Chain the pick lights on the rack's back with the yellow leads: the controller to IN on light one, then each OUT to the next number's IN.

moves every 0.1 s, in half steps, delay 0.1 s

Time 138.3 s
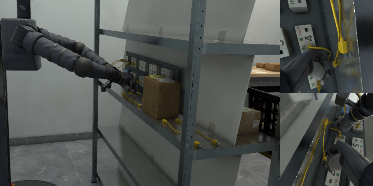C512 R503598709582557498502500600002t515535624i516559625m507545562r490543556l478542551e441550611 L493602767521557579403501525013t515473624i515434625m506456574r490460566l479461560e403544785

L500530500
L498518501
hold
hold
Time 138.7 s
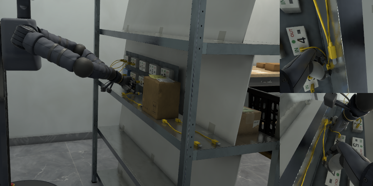C512 R503598709582558498502500600002t515535624i516559625m507545562r490543556l478542551e441550611 L493608767520557580403501524013t515473624i515434625m506456574r490460566l479461560e404547783

R500500500
Lt500496500i500501501
Lt500495500i500504500
Lt500495500i500504500
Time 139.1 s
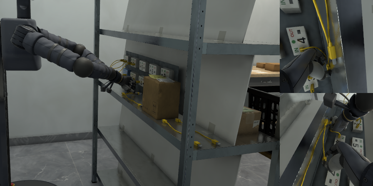C512 R503598709582558498502500600002t515535624i516559625m507545562r490543556l478542551e441550611 L493608767520557580403501524012t515472624i515434625m506456574r490460566l479461560e404547783

Lt500495500i500505500
Lt500495500i500504500
Lt500495500i500504500
Lt501495499i501505499
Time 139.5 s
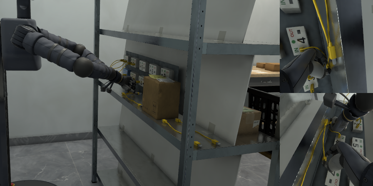C512 R503598709582558498502500600002t515535624i516559625m507545562r490543556l478542551e441550611 L493608767520557580403501524004t515467625i515439626m506456574r490460566l479461560e404547783

Lt501489497i502511497m500500498r500499498l500499498
Lt502483494i503517494m500500497r500500497l501500497
Lm500500497l501500497
Lm500500497r500500497l501499498
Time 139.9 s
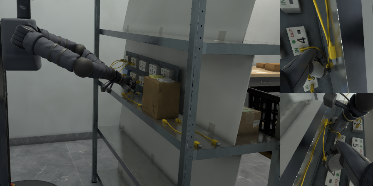C512 R503598709582558498502500600002t515535624i516559625m507545562r490543556l478542551e441550611 L493608767520557580403501524002t515465625i516441626m506456571r490460563l479461557e404547783

L500494500m500500497r500500497l501500498
L500486500m500500497l500500498
L488474495500514500500t501487496i502514496m500500497r500500497l500500498
L470468486500530500500t501491497i501509497m500500497l500500498
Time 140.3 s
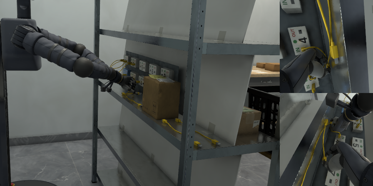C512 R503598709582558498502500600002t515535624i516559625m507545562r490543556l478542551e441550611 L493606766521557579403500525002t515465624i516441626m506456568r491460560l479460555e404546783

L459466485500536500500m500500497r500499498l500499498
L462468486500534500500t501490497i502511496m500500497l500499498
L478480491500522500500t501488496i502512496m500500497r499499498
L494494496t501486496i502513496m500499498l500499499
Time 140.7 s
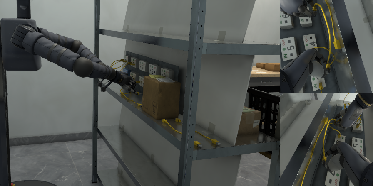C512 R502598709582557498502500600002t515535624i516559625m507545562r490543556l478542551e441550611 L485599763541557571413501549002t515466624i516441626m506456564r490459558l479459552e395540797

Lt502488496i502512496r499499499l500499499
Lt501492498i501508498r500498499
Lm500500501r500499500
R498498501 L496494497l500500501e503488501
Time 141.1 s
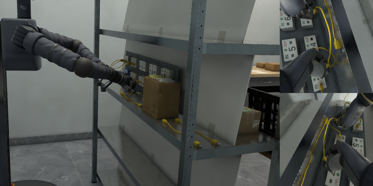C512 R503598709582558498502500600002t515535624i516559625m507545562r490543556l478542551e441550611 L486599763541557571413500550003t515466625i516440626m506455563r490458556l478458551e395540797

R493494508500498500500 L491464482500506500500r500500501
R488486517500496500500 L484430463500514500500
R485480523500492500500 L478414457500520500500
R485478528500492500500 L478414460500522500500t501491498i502510497m500501501l501501500e490450521
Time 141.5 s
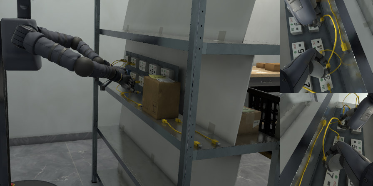C512 R501595712582558501499500600002t515535624i516559625m507545562r490543556l478542551e442548613 L483586756548557567418501558003t515466625i516440626m506455564r490458557l478458552e394533800

R487478531501490502500 L483428471501528502500t501489497i502511496e485448523
R490476534501486502500 L489448483501532502500t501488497i502513496m500500499r500499499l501500499
R497482533503484501500 L496476500498534501500t501486496i502514496l500499499
R502486530503484501500 L502502513498534501500t501487496i501512496
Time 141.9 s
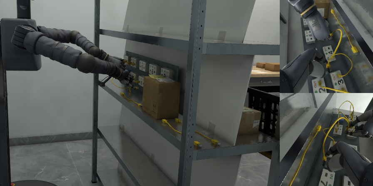C512 R498591718581558508490499600002t515535624i516559625m507545562r490543556l478542551e443545615 L481575751560557556431500573002t514466625i516441626m506456564r490457557l479459552e391525804

R505490527501482502500 L509526522500534500500t502486495i502513495r500500499
R506490526501480502500 L515540526500536500500t502485495i502515494
R508490534501476502500 L522548521500534500500t502484495i503516494
R508488543501472502500 L525546514500530500500m500500499
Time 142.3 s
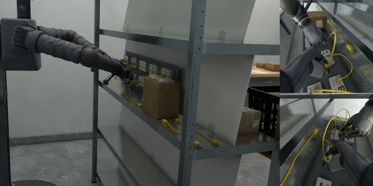C512 R499589725578559520476498597002t515535624i516559625m507545562r490543556l478542551e446539619 L484581755572557539453500588002t514465625i516441626m506455563r490457556l478458551e384525810

R521490537503480501500 L530532512498520501500t502488496i502512496
R531496522 L533512512t502492498i501508498
R522500509 L523500506m500500501r500500501
Lm500500502l501501501
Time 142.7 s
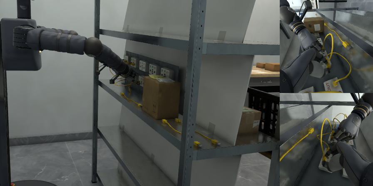C512 R504588733575559530465497594002t515535624i516559625m507545562r490543556l478542551e449526630 L491586757576558529464500593003t515466625i516440626m506455563r490457556l478458551e386525808

Lt501491498i501509497
hold
hold
L501500502
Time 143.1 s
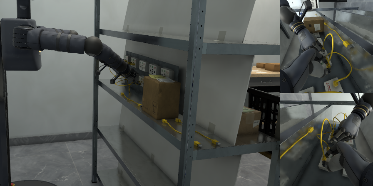C512 R504587732575559530465497594002t515535624i516559625m507545562r490543556l478542551e449526630 L491586757576558530464500593003t515466625i516441626m506455564r490457557l479459552e386525808

R503502501
R507502501t502514495i502488496
R508500503
R509498504
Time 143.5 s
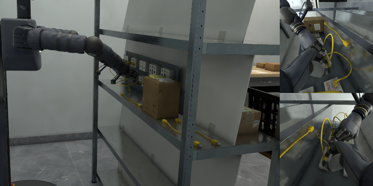C512 R505588733575559530465497594002t515535624i516559625m507545562r490543556l478542551e449526630 L491586757576558530463500593003t515466625i516441626m506455564r490457557l479459552e386525808

R508500503
hold
R502500499
hold
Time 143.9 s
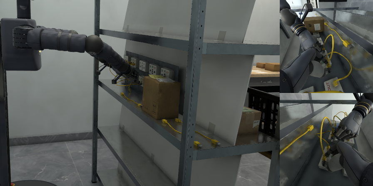C512 R506588733575559530465497594002t515535624i516560625m507545562r490543556l478542551e449525632 L491586757576558530463500593003t515466625i516441626m506455564r490457557l479459552e386525808

hold
R502500499t502516494i503484494
R504500498t503526490i505475489m500500501
R509500500t503529487i505471486
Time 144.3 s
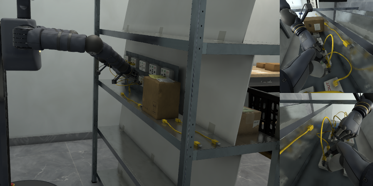C512 R506588733575559530465497594002t516535624i516560625m507545562r490543556l478542551e449525632 L491586757576558530463500593003t515466625i516441626m506455564r490457557l479459552e386525808

R514500502i506471486
R519500502
R521502503m500500499
R523500502
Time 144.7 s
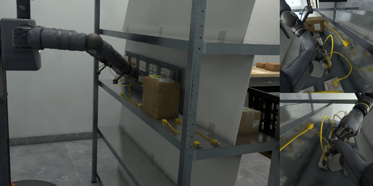C512 R508588734575559530465497594001t516536623i516560625m507545563r490543556l478542551e449522636 L490586757576558530463500593003t515466625i516441626m506455564r490457557l479459552e386525808

R522502500
hold
L504504500500500500500
R508502498
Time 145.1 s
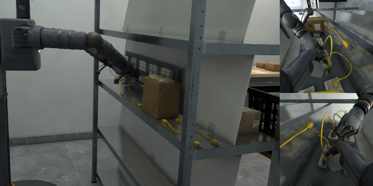C512 R509588734575559531464497593001t516536623i516560625m507545562r490543556l478542551e449521637 L490586757576557530463500593003t515466625i516441626m506455564r490457557l479459552e386525808

R499502498 Lt500491497m500500501r500501501
R495502498
R492500497
hold
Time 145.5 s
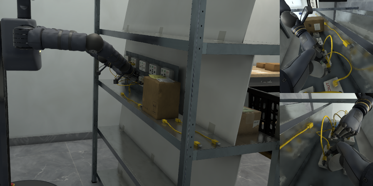C512 R509588734575559530465497594001t515536623i516560625m507545562r490543556l478542551e449523635 L491586757576558530463500593003t514466625i516441626m506455565r490458558l479459552e386525808

hold
R497500499t503522491i504477490
R497498499t501508498i501492498
R488494495t500499500i499501500
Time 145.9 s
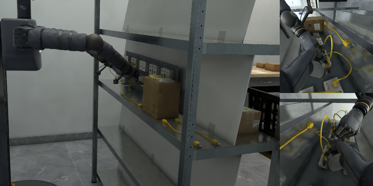C512 R509588734575559530465497594001t515536624i519560625m507545562r490543556l478542551e449523634 L491586757576558530463501593003t514466625i516441626m506455565r490458558l479459552e386525808

R472488489499500503500t499498500i497502500
R455476478t500497499i499502499
R450462467t500496500i499503500 L497492495
R473452464t500494501m500499505r500498503l501498502 L495466482
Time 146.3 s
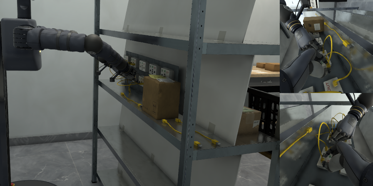C512 R502584730575560529466497594005t514533623i516562625m507545562r490543556l478542551e449523628 L491586757576558530463501593003t514466625i516441626m506455565r490458558l479459552e386525808

R503444465499498498500t501495501m500499504r500497504l500499503 L498440470
R516438465498498496500i500501500m499499508r500499505l501498505 L506428468t501490497
R517436467m499500504r500499503l500499503 L512428471498498501500t501491498e516434483
R514432475498500496500t500499500m500500503l501498503 L518430469496498500500e520438477
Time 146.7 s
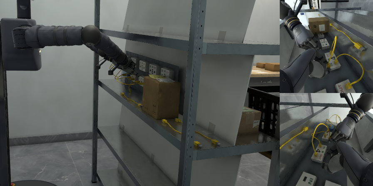C512 R503570721576558530465498594011t515528624i515566626m506543569r490541561l479540556e447508618 L492572751576558530463501593003t514466625i516441626m506455565r490458558l479459552e389513805

R512436485m500500502r500500502l501499503 L522438469
R505462493497500499500m500500502r500500502 L529462486
R504486498m500500502r500500502l500500502 L531486504
R501500502m500500502r500500502 L522500509
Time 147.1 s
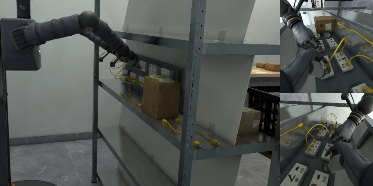C512 R504560719577557529464500593012t515528624i515566626m506543571r490540564l479539558e445496620 L498563747576558529463502593003t514466625i516441626m506455565r490458558l479459552e393505800

Rm500500502r500500502l500500501
Rm500500502r500500502
Rm500501502
hold
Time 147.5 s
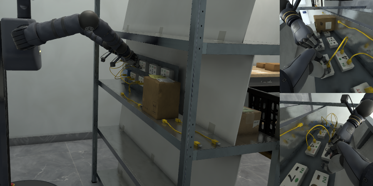C512 R504561719577557529465500594012t515528624i515566626m507543574r490540566l479539559e445496620 L499563748576558529463502593003t514466625i516441626m506455565r490458558l479459552e394505800

hold
R501502502
hold
hold
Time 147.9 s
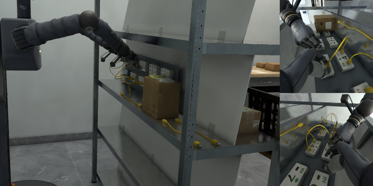C512 R505561719577557529465500594012t515528624i515566626m506544574r490540566l479539559e445497620 L499563748576558529463502593003t514466625i516441626m506455565r490458558l479459552e394505800

hold
L500500500497502499500
L502502499496502500500
L507502501496502502500
L511500504
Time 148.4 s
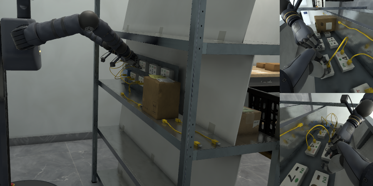C512 R504561719577557529465500594012t515528624i515566626m506544574r490540566l479539559e445497620 L499563748576558527464504593003t514466625i516441626m506455565r490458558l479459552e394505800

R500500500
L502500499
hold
hold
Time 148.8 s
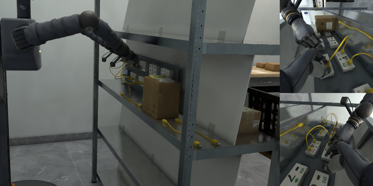C512 R504561719577557529465500594012t515528624i515566626m506544574r490540566l479539559e445497620 L500563748576559527464504593003t514466625i516441626m506455565r490458558l479459552e395504799

L503502501t502486495i502512496
L505502502t502482494i503516495m500500499r499499499
L511500504t502481493i503518493l500499499
L514500506t502478492i504521492m500500498r500499498
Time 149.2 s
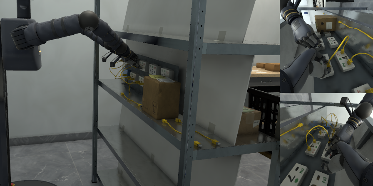C512 R504561719577557529465500594012t515528624i515566626m506544574r490540566l479539559e445497620 L501563748576559526464504593002t515465625i516441626m506455565r490458558l479459552e395504799

L518500509t502475490i504524489
L521500512t502472488i504527487
L521504512t501469486i502529485
L520504512t502467484i505532484
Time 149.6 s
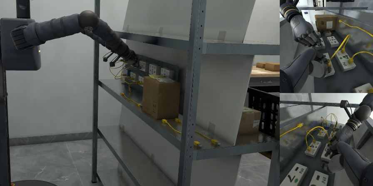C512 R504560719577557529465500594012t515528624i515566626m506544574r490540566l479539559e445497620 L503563749576559526465505593001t517465625i517441626m506455563r490457556l478458551e396503797

L514504511
Li506531484
L509504504
L502502499
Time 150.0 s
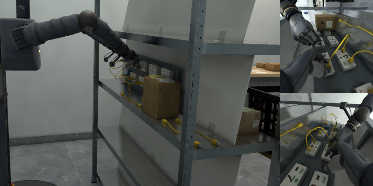C512 R504560719577557529465500594012t515528624i515566626m506544574r490540566l479539559e445497620 L503563749576559526465505593001t516464624i516441626m507455563r490457556l478458551e397502796

L498502496
L497502495
L495502494
hold
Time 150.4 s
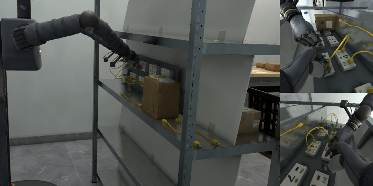C512 R505561720577557529465500594012t515528624i515566626m506544574r490540566l479539559e445497620 L503563749576559527464504593001t515465624i516441626m507455563r490457556l478458551e396504797

L497500495
hold
Lt503475489i505525489
L501500497t501491497i502509497
L499498498t500501500i500499500
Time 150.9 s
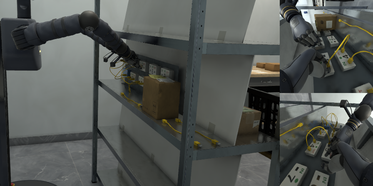C512 R505561720577557529465500594012t515528624i515566626m506544574r490540566l479539559e445497620 L503564749576559527464504593002t514465624i516441626m507455563r490457556l478458551e396504797

L488494495t500502500i500498500
L475486490t500503500i499497500
L453474488t500503500i499496500
R493502499 L438468489500498500500t501506500i500494500m500500502r500501502l501502502
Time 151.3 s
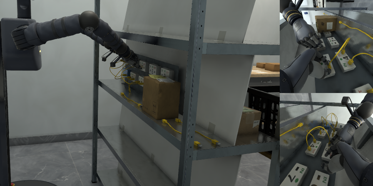C512 R505561719577558529465500594012t515528624i515566626m506544574r490540566l479539559e445497620 L499562747576559526464504593007t514469625i515438626m507455563r490457556l478458551e394503799

R479514493500510500500 L435480499500484500500t501505500i500496500m500501507r500502506l501503503
R467524483500522500500 L439496508501470502500t501503500m500501505r500501504l500502506
R463526471500528500500 L445508507503464501500r500501503
R462522470500528500500 L449516505503462501500t500499500m500501504r500500502l500500503e498518505
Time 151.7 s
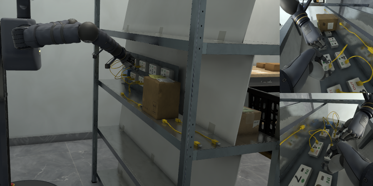C512 R499565717579558520475500597012t515528624i515566626m506544574r490540566l479539559e446510613 L485558748571559538451504587013t515473625i515434626m507457568r490459561l479461556e387505806

R459524476499528498500 L450524507503462501500l500500502
R457526481501528497500 L452530506503462501500r500500502
R461528481502530499500 L455536505503462501500m500500502r500500502l500500502
R467528479500530500500e500530509 L458540501503462501500m500499502
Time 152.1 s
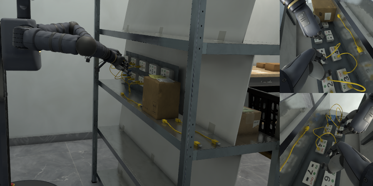C512 R490571710582557501499500600012t515527624i515566626m506544574r490540566l479539559e445527607 L472565750555559559426502567012t515473625i515434626m507458572r490459564l478461559e390512805

R464528478500528500500 L455542500503462501500r500500502
R458528474500528500500 L451544500503462501500
R442526469497528499500 L441546498503462501500
R424524464497526499500 L432548494503464501500r500501501e537534461
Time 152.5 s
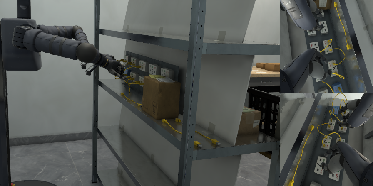C512 R480577703580557483521500598012t515527624i515566626m506544574r490540566l479539559e444534609 L461574751536558573410502543012t515473625i515434626m507457574r490459565l478461560e397519799

R414522458500524500500e496530504 L426544490503468501500
R414520458500520500500e496526509 L428536489504474503500
R444512472498512501500e497518508 L452522493504484503500
R478506491 L483510497501494502500
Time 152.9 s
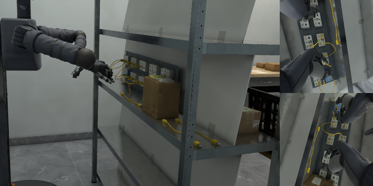C512 R464581695577557473533499594012t515527624i515566626m506544574r490540566l479539559e444539609 L446581749522557579404501526012t515473625i515434626m507457574r490460566l478461560e401524794

hold
hold
L500500500
hold
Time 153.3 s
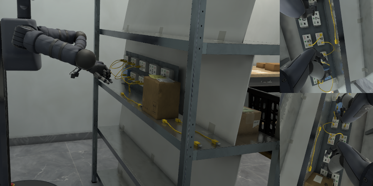C512 R463581695577558472534500594012t515527624i515566626m506544574r490540566l479539559e443540610 L446582749521557579403500525012t515473625i515434626m507457574r490460566l478461560e402526793

hold
L498500501
R500500500
hold
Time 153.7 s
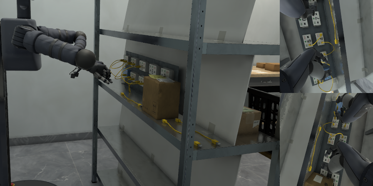C512 R463581695577557472534500594012t515527624i515566626m506544574r490540566l479539559e443540610 L446582749521557579403500525012t515473625i515434626m507457574r490460566l478461560e402526793

hold
B500500498
B500500494
B500500487
B500500479
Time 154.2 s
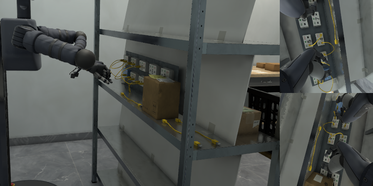C512 R463581693576557471535500594012t515527624i515566626m506544574r490540566l479539559e442540608 L446582748522557579404500526012t515473625i515434626m507457574r490460566l478461560e404526791

R501500497 B500500472
L500498496 B500500466
B500500460
R499500498 B500500454
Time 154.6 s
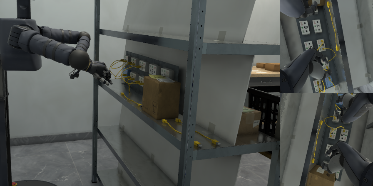C512 R464581681573557464544500590012t515527624i515566626m506544574r490540566l479539559e434540597 L452582737529557577406500535012t515473625i515434626m507457574r490460566l478461560e415526784

B500500448
B500500442
L501500497 B500500437
R499498498 B500500433
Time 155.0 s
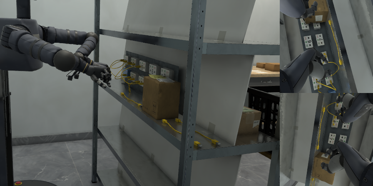C512 R462581663568557454556500583012t515527624i515566626m506544574r490540566l479539559e422540585 L458582720539557572412500548012t515473625i515434626m507457574r490460566l478461560e427526773

B500500430
B500500426
B500500423
R499500498 B500500420
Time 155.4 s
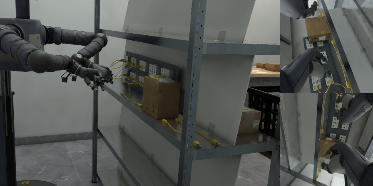C512 R454581632554558439575500567012t515527624i515566626m506544574r490540566l479539559e392540565 L464582689556557560427500568012t515473625i515434626m507457574r490460566l478461560e448526744

B500500419
R497500499500502500500 B500500417
R498500501 B500500417
B500500417
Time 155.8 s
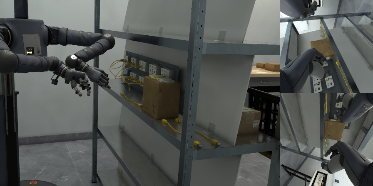C512 R440581607539558428588500548012t515527624i515566626m506544574r490540566l479539559e369540556 L462582660567557547443500582012t515473625i515434626m507457574r490460566l478461560e458526722

B500500418
B500500419
B500500421
B500500424
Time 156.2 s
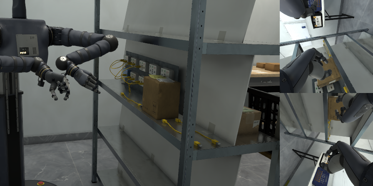C512 R414581581517558420598500521012t515527624i515566626m506544574r490540566l479539559e329540552 L451582626578557526468500595012t515473625i515434626m507457574r490460566l478461560e464526682

B500500427
B500500431
B500500435
B500500440
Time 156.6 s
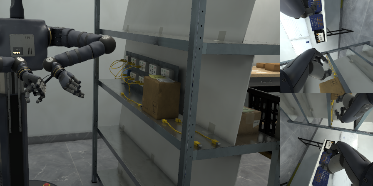C512 R390581566500558418600500500012t515527624i515566626m506544574r490540566l479539559e301540556 L436582602581557508490500599012t515473625i515434626m507457574r490460566l478461560e461526654

B500500445
L501500502 B500500450
B500500456
R503500501 B500500463
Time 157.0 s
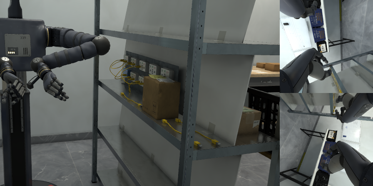C512 R370581559486558419599500483012t515527624i515566626m506544574r490540566l479539559e282540563 L421582586582557494507500600012t515473625i515434626m507457574r490460566l478461560e455526635

B500500470
L503500501 B500500476
B500500483
R504498503500498500500 L502500504 B500500490
